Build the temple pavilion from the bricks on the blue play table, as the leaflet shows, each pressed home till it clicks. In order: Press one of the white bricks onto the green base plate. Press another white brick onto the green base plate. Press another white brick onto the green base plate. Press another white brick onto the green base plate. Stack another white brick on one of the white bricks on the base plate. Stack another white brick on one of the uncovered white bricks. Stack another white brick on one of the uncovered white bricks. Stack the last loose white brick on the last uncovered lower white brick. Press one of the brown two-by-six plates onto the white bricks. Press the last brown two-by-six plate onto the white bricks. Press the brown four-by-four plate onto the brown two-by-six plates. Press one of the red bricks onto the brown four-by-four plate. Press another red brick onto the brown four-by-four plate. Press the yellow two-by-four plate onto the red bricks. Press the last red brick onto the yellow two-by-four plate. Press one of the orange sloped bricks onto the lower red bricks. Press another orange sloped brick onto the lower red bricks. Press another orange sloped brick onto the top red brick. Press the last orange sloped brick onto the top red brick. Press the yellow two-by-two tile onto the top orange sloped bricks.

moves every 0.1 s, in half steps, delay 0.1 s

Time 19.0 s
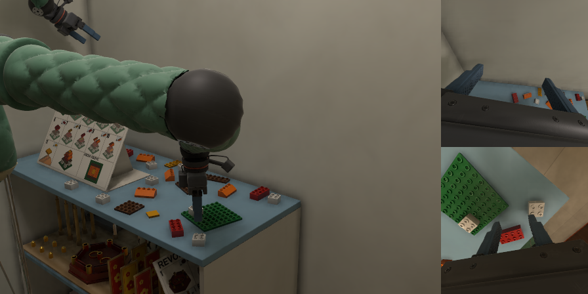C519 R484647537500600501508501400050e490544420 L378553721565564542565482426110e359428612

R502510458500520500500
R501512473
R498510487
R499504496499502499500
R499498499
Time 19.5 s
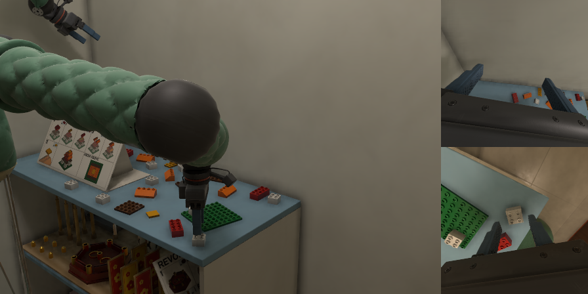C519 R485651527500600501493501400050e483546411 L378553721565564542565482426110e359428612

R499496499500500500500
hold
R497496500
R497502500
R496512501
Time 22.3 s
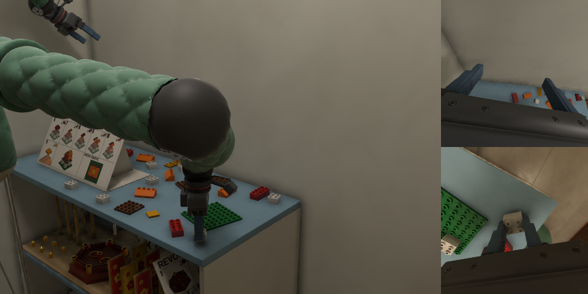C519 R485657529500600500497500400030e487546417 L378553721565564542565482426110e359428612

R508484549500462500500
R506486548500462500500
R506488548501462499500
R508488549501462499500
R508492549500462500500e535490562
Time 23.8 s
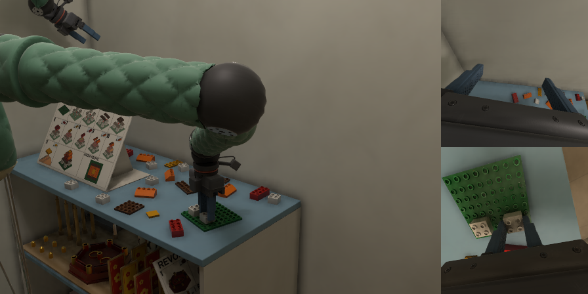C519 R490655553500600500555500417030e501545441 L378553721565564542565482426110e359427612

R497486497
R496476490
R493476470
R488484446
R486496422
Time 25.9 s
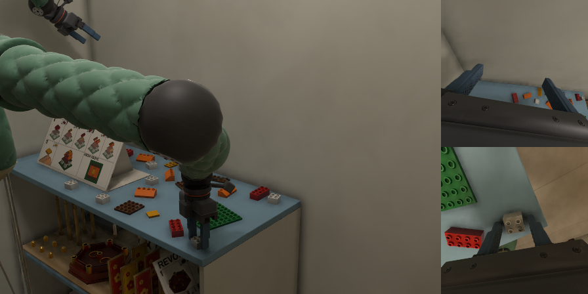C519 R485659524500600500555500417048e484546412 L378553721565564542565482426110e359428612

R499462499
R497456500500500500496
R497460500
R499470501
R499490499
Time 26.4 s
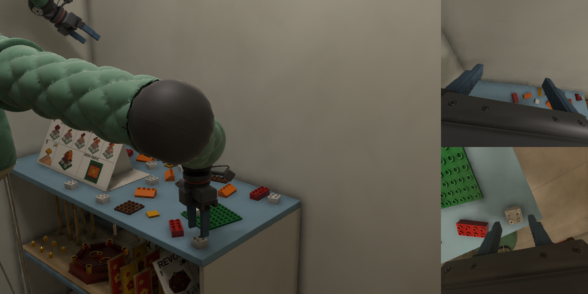C519 R485650524500600500555500417050e481545409 L378553721565564542565482426110e359428612

R497504500
R497506500
hold
hold
hold
R497508500
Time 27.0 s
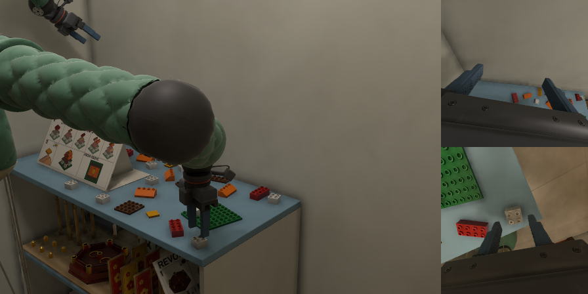C519 R485651524500600500555500417050e481545409 L378553721565564542565482426110e359428612

R497520500
R499530501
R499532501501500499500
R497528500
R497516500
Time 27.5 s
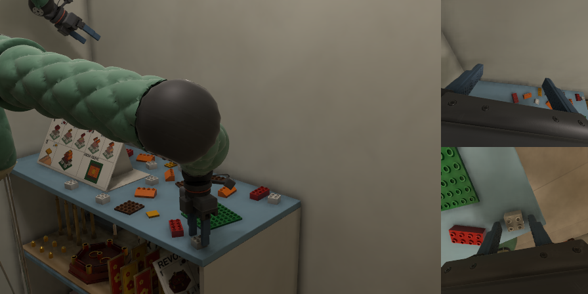C519 R485658524500600500555500417050e483546411 L378553721565564542565482426110e359428612

R499506499
hold
R497498500
R499496501500500500460
R499496501500500500460
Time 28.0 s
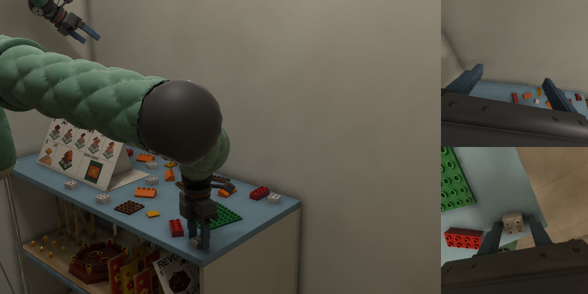C519 R485659524500600501555500417050e484546412 L378553721565564542565482426110e359428612

R497496500499500499460
R497498500499500499460
R497498500500500500490
R497498500500500500490
R499498499500500500490
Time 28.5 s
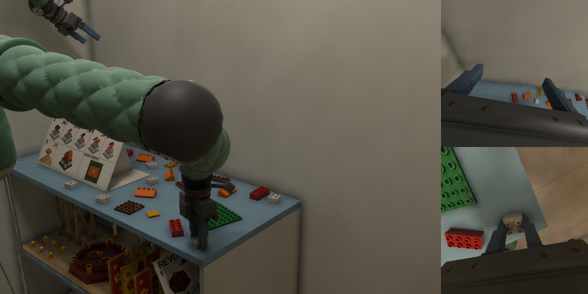C519 R485659524500600500555500417030e484546413 L378553721565564542565482426110e359428612

hold
hold
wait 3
R497486506
R499476516
R505472538
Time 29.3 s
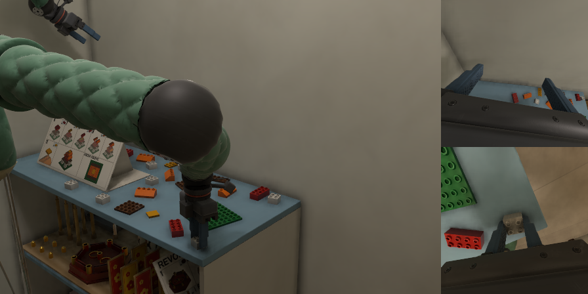C519 R485659525500600500555500417030e484546412 L378553721565564542565482426110e359428612

R508474561
R511476580e556498577
R514478589e561492593
R512482585
R511490572
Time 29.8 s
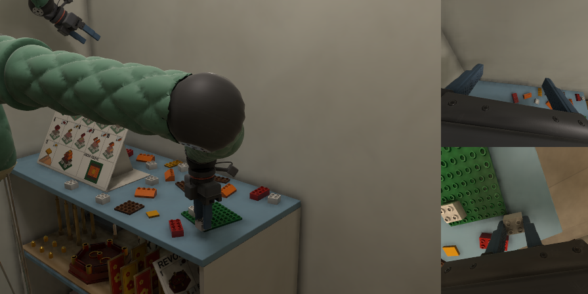C519 R488653540500600500555500417030e494545426 L378553721565564542565482426110e359428612

R506502554
R503510537501500499500
R500514517
R497512506
R497506500
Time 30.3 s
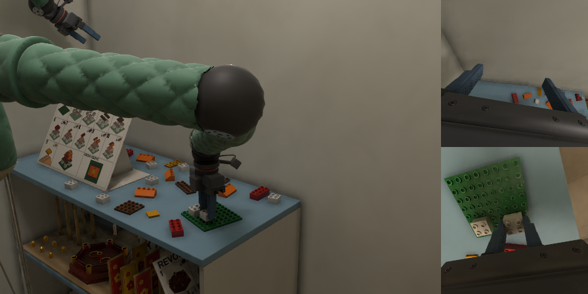C519 R490655553500600500555500417030e501545439 L378553721565564542565482426110e359427612

hold
hold
hold
R499498499
R499502499
R499504499
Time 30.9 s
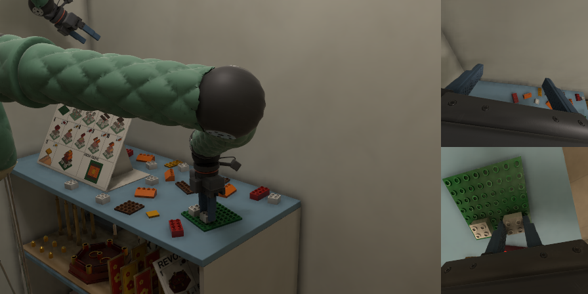C519 R490656553500600500555500417030e501546440 L378553721565564542565482426110e359427612

R497506500
R497508500
R497512500
R497514500
R497514500
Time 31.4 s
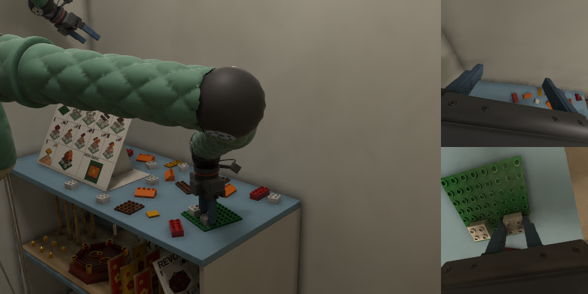C519 R490658553500600500555500417031e501546441 L378553721565564542565482426110e359427612

hold
hold
R497506500
R497502500
hold
R497500500
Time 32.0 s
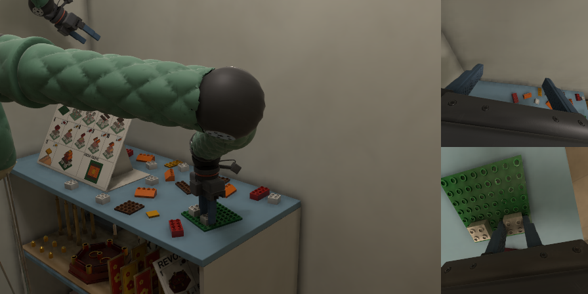C519 R490658553500600500555500417030e501547441 L378553721565564542565482426110e360428612

hold
hold
R497500500500500500515
R497500500500500500512
hold
hold
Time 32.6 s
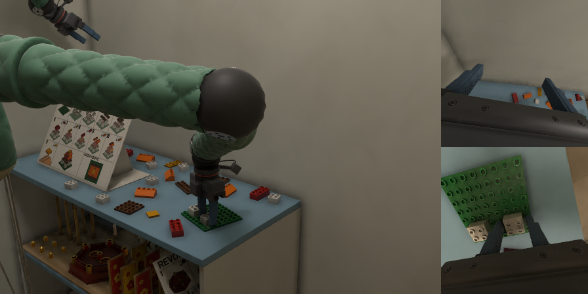C519 R490658553500600500555500417042e501547441 L378553721565564542565482426110e359427612

R496490499
R496476499
R501460501
R509446508500496500500
R527448521501490499508e506484511
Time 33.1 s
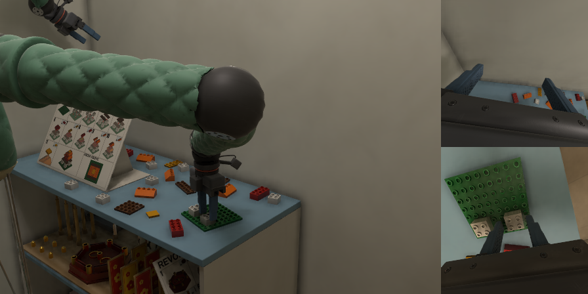C519 R491653553500600500555500417042e501546439 L378553721565564542565482426110e359427612

R550458538501482496500e516480532
R573472551503476494500
R583484561504474496500
R587494563504472496500
R587498562506472494500
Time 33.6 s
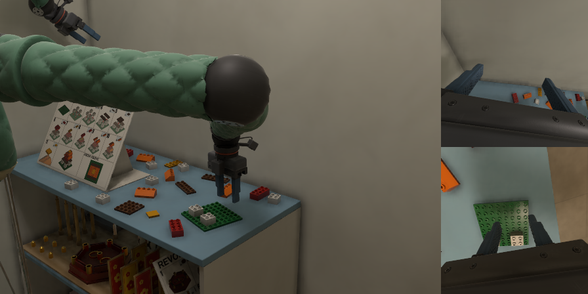C519 R507646565503600503570500428050e503542445 L378553721565564542565482426110e359428612

R584500563506472494500e525494569
R584500563506472494500
R581500560506472494500
R576504554504476496500
R566504550504480496500
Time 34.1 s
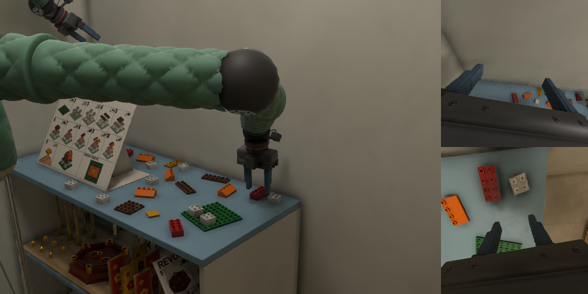C519 R529647580505600508585500448050e509541459 L378553721565564542565482426110e359427612

R551506539504484496500
R534508525503490497500
R521508515
R509506508501498499500
hold
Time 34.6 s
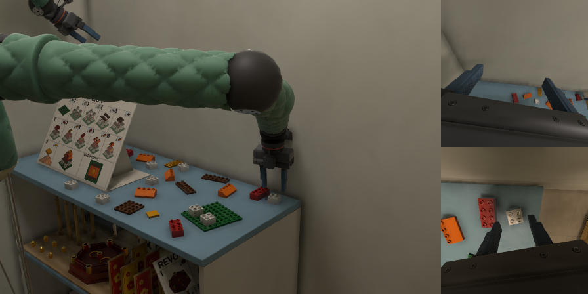C519 R540650588505599511590500457050e511543469 L378553721565564542565482426110e359427612

hold
hold
R496508499e505502521
R496520499
R497530500
R497532500500502500500
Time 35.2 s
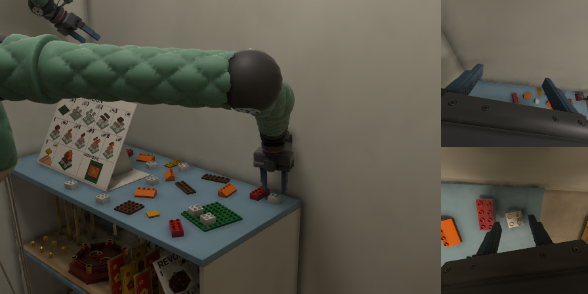C519 R540652588506599511590500457050e511543470 L378553721565564542565482426110e359428612

R497528500
R497518500
R497506500
hold
hold
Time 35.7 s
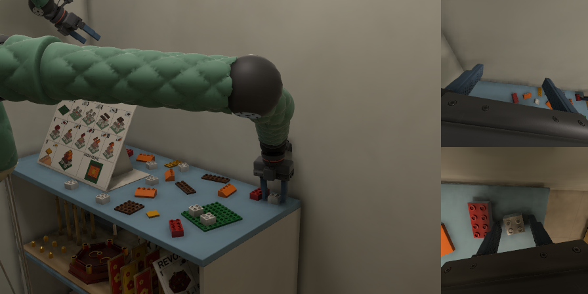C519 R540659589506599511590500456050e512546472 L378553721565564542565482426110e359427611

R499496499500500500460
R499496499500500500460
R497496500500500500460
R497496500500500500460
R497496500500500500469
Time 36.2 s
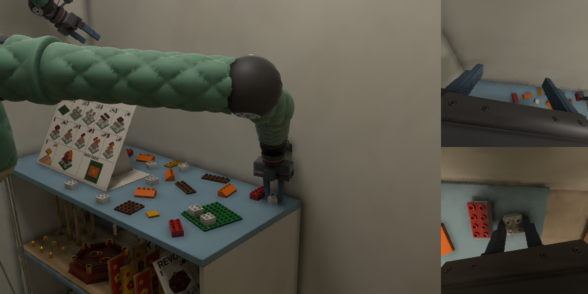C519 R540659588505599511590500456031e512546472 L378553721565564542565482426110e359427611

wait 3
R494482497
R487468493500504500500
R469458478500516500500
R446460461500526500500
R424470446500532500500e488488449
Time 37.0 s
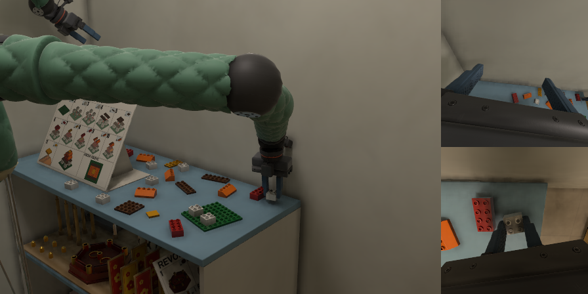C519 R537654587506599511588500452030e511545468 L378553721565564542565482426110e359427611

R413482438500536500500
R409490436499538501500
R410498435499536501500
R417500442500534500500
R427504449500530500500
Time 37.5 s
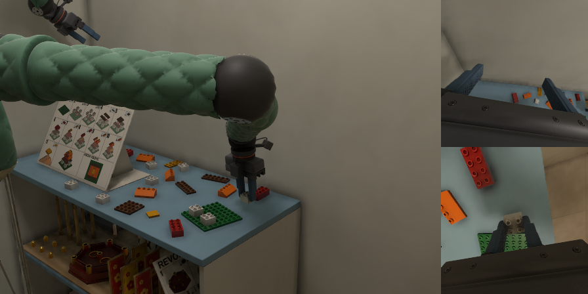C519 R517650571509599509569500427030e506543451 L378553721565564542565482426110e359427612

R440508458499522501500
R457514469499512501500e496506490
R477516486500506500500e503500506
R490516496
hold
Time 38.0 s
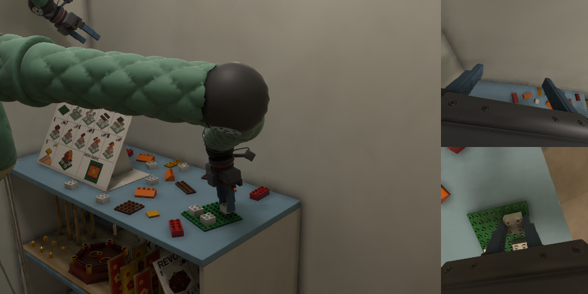C519 R504654562510599507556500417030e503545444 L378553721565564542565482426110e359427612

hold
hold
hold
R497500500
R497502500
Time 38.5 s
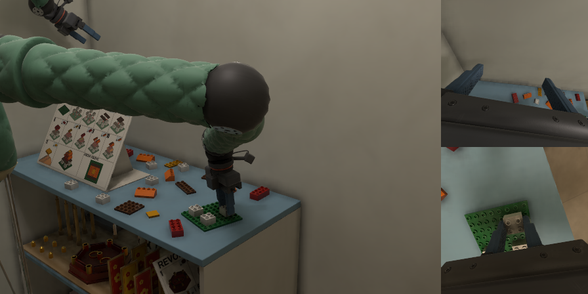C519 R504655562510599507555500417030e503545444 L378553721565564542565482426110e359428612

R497504500
R497506500
R497510500
R497512500
R497514500
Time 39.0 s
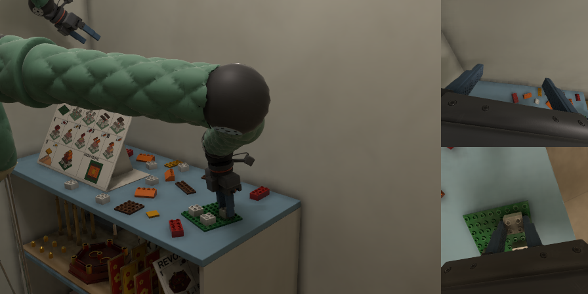C519 R504657562510599507555500417030e503546445 L378553721565564542565482426110e359428612

R497514500
hold
hold
R497506500
R497502500
R497500500
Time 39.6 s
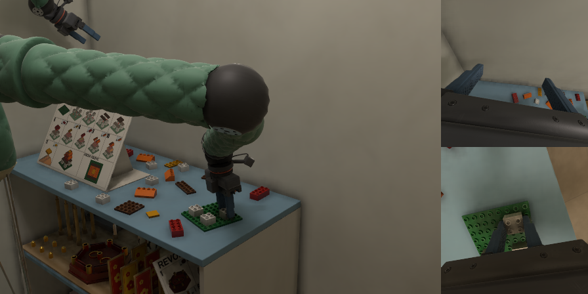C519 R504658562511599507555500417030e504546446 L378553721565564542565482426110e359428612

hold
hold
R497500500500500500515
R497500500500500500512
hold
hold
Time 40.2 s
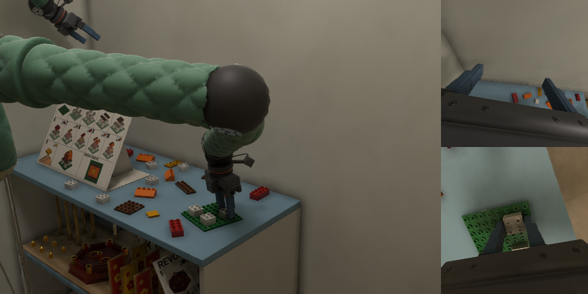C519 R504658562511599507555500417043e503546445 L378553721565564542565482426110e359428612

R497488500
R497472500
R493450502500502500500
R485428504499508501500
R463424509499518501508
